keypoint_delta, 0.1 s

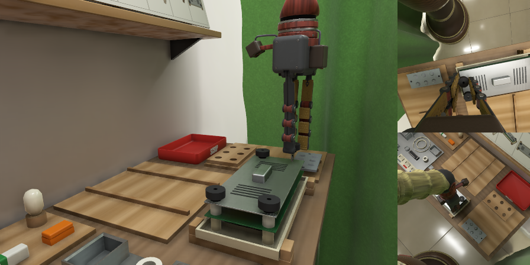R 168 134 501, 1 100 1, -61 1 -80, 24. Camera 1056, -1 22 97, 100 3 0

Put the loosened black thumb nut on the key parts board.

R503484530509500483493500515
